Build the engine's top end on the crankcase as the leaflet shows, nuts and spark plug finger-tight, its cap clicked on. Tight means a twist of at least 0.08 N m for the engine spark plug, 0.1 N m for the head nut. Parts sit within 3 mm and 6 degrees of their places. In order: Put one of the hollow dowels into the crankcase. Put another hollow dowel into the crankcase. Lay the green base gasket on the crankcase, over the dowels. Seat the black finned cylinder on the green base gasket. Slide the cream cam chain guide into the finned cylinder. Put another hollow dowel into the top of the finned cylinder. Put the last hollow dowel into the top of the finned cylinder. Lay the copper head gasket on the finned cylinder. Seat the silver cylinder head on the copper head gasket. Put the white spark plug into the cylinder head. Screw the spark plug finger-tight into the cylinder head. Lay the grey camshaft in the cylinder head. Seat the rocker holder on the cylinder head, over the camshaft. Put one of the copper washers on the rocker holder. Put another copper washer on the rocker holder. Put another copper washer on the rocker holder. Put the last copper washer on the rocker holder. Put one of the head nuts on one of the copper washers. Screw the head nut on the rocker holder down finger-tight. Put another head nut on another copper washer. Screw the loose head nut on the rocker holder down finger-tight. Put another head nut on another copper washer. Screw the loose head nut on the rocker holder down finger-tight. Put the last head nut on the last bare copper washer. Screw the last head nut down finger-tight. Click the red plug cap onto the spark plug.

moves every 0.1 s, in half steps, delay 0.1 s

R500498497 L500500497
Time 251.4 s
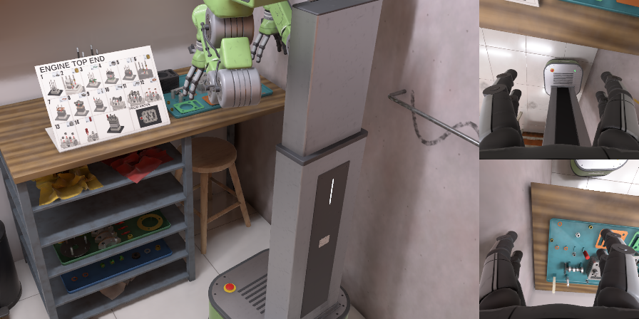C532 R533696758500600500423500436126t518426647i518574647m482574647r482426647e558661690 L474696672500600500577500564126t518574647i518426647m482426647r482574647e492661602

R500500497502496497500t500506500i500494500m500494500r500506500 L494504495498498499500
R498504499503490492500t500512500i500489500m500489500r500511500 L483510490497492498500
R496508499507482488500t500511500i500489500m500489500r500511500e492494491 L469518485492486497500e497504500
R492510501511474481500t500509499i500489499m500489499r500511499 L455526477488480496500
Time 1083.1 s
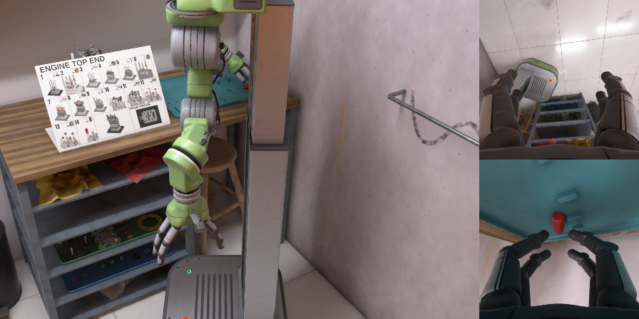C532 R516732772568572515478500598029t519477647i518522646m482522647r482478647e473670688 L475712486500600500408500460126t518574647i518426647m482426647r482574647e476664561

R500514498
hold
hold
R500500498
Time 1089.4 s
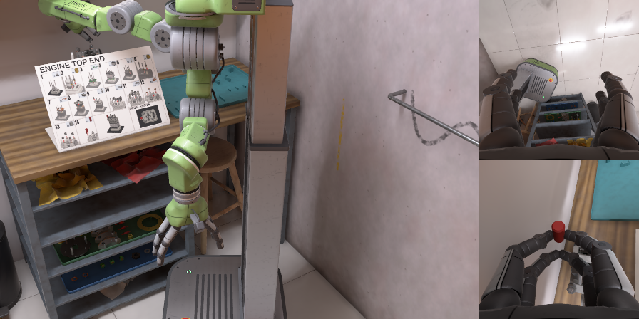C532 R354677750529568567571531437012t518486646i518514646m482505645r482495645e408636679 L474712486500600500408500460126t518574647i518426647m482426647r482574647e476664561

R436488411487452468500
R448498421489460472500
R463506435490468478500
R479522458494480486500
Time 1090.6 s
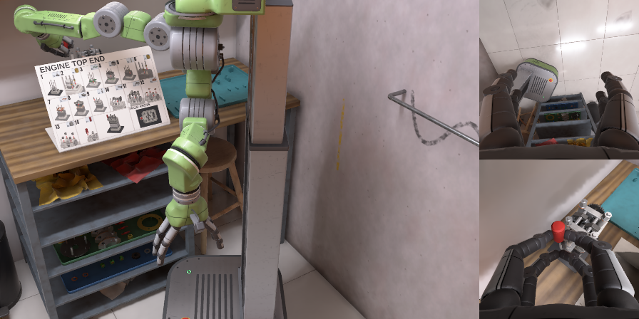C532 R337685727519569570597500474013t518485647i518514646m482506646r482494646e400635667 L474712485500600500408500460126t518574647i518426647m482426647r482574647e476664561

hold
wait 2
R506498500
hold
hold
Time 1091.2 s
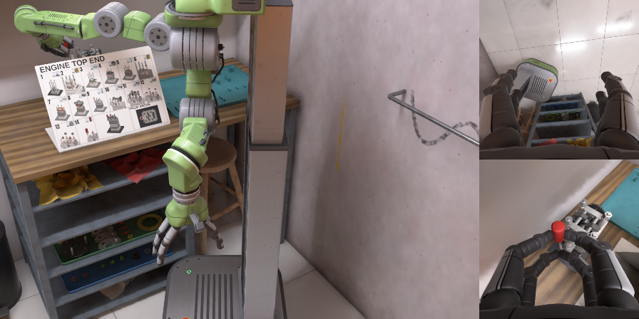C532 R337685727519569570597500474013t518485647i518514646m482506646r482494646e400635667 L474712485500600500408500460126t518574647i518426647m482426647r482574647e476664561

hold
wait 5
R512494496504500500500
R520490492508500498500e518526490
R524494490e520532490
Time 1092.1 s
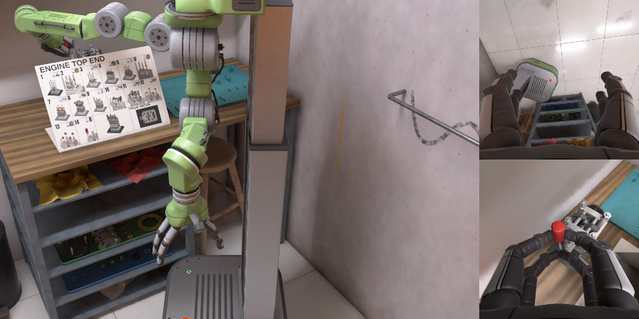C532 R338685727519569570597500474013t518485647i518514646m482506646r482494646e401636667 L474712486500600500408500460126t518574647i518426647m482426647r482574647e476664561

R522496492504500500500t500508497i499489496m500492496r500508496e516530492 Le500500500
R516500496t500507498i499491497m500494497r500506497e510522496 Le500496500
R510506498i499491497
R504510498i499491497
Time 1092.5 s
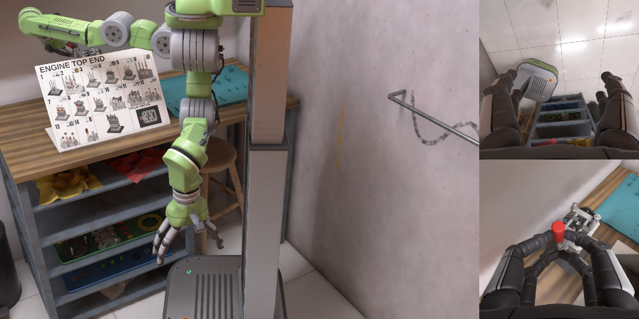C532 R341684725519566573597500474013t518485646i518514646m482506646r482494646e406642665 L475712485500600500408500460126t518574647i518426647m482426647r482574647e476664561

R502510498i499491496
R502508500
R502508500i499491496
R504510500i499491497
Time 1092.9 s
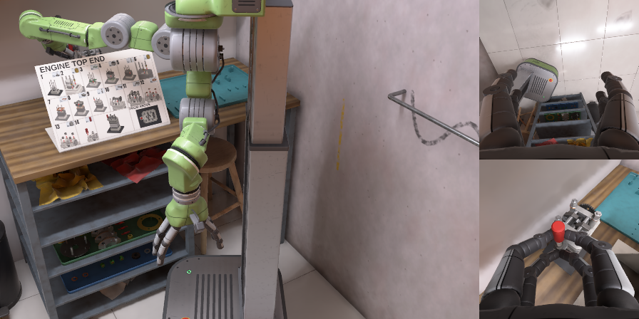C532 R342686725519566573597500474013t518485647i518514646m482506646r482494646e406643665 L474712486500600500408500460126t518574647i518426647m482426647r482574647e476664561

R504510498
hold
hold
R502500500
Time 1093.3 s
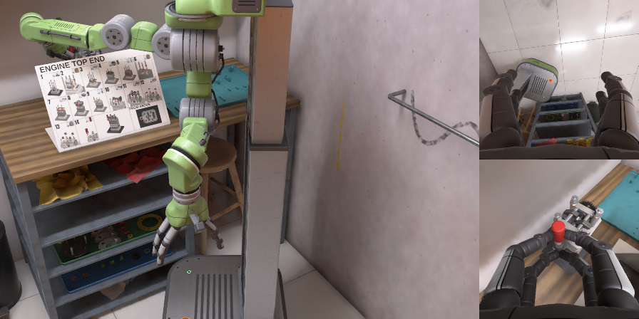C532 R342688725519566573597500474013t518486647i518515646m482506646r482494646e406644665 L475712485500600500408500460126t518574647i518426647m482426647r482574647e476664561

hold
hold
R502498500
hold
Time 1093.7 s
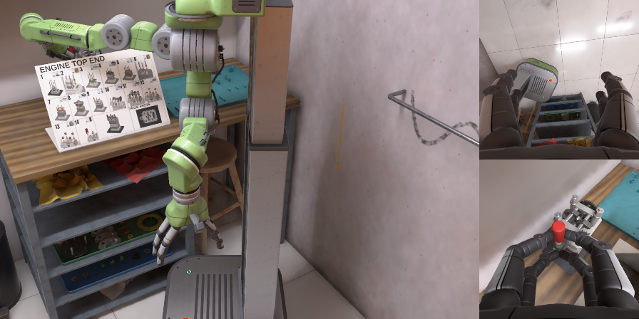C532 R342689725519566573597500474013t518486647i518515646m482506646r482494646e406644665 L474712485500600500408500460126t518574647i518426647m482426647r482574647e476664561

hold
R502504500t500510496i499486495m500489495r500511495
R502510500t500514493i499480491m500483491r500517491
R504512500i499480491
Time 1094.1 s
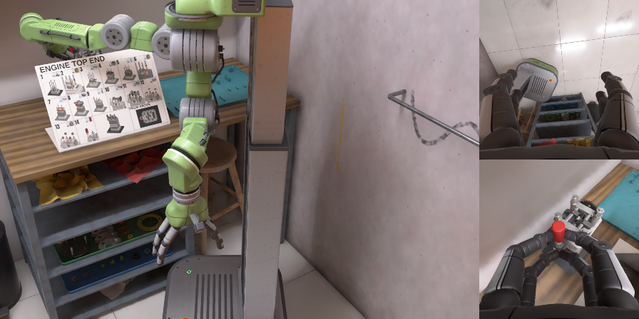C532 R342689725519566573597500474013t518486647i518515646m482506645r482494645e406644665 L474712485500600500408500460126t518574647i518426647m482426647r482574647e476664561

R502510500t500514494i499479491m500483491r500517491
R502510498i499479491
R502510498i499479491m500483491r500517491
R504510500
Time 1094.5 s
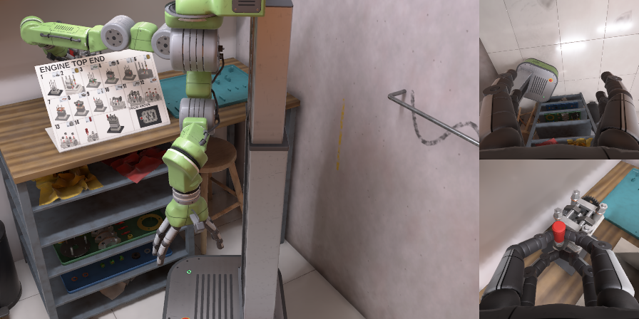C532 R342692725519566573597500474012t518486646i518514646m482505645r482495645e405645665 L474712485500600500408500460126t518574647i518426647m482426647r482574647e476664561

R502506500i499480491
R502506500i499480491
R502504500i499480491
R504504500i499480491
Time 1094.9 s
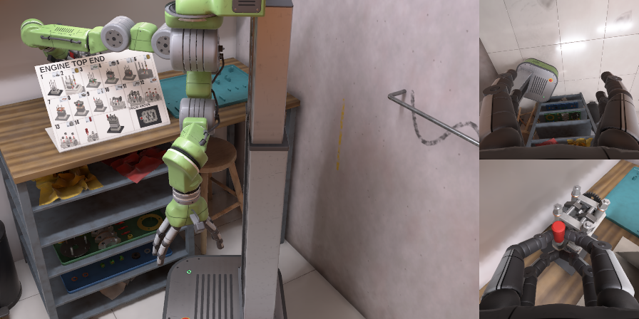C532 R342694725519566573597500474012t518486646i518514646m482505645r482495645e405646665 L474712485500600500408500460126t518574647i518426647m482426647r482574647e476664561

R502506500i499480491
R502506498i499480491
R502508498t500517492i499475488m500479488r500521488
R502512500t500520490i499472485m500475485r500525485
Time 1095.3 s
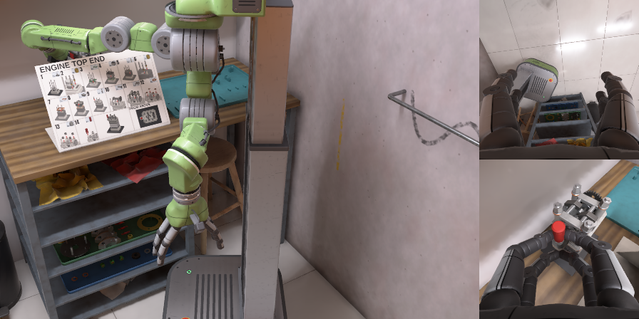C532 R342694725519566573597500474012t518486646i518514646m482505645r482495645e405646665 L475712485500600500408500460126t518574647i518426647m482426647r482574647e476664561

R502514500t500523488i499468482m500472482r500528482
Rt500525487i499464480m500468479r500532479
Rt500528484i499462476m500465475r500535475
R504510500t500529483i499460474m500464473r500536473
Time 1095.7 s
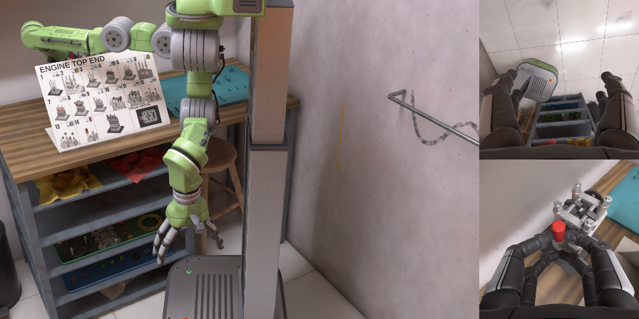C532 R342695725519565573597501474011t519487646i518514646m482505645r482495645e405646665 L475712485500600500408500460126t518574647i518426647m482426647r482574647e476664561

Ri499460475
Ri499460475m500464474r500536474
R504506500
R504504500
R504502500
R504498500
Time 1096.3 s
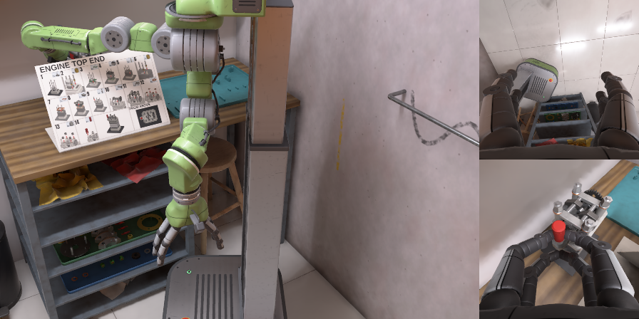C532 R342695725519566573597500474011t519487646i518514646m482505645r482495645e405646665 L474712485500600500408500460126t518574647i518426647m482426647r482574647e476664561

R504496500
R504494500
R504490500
R504488500
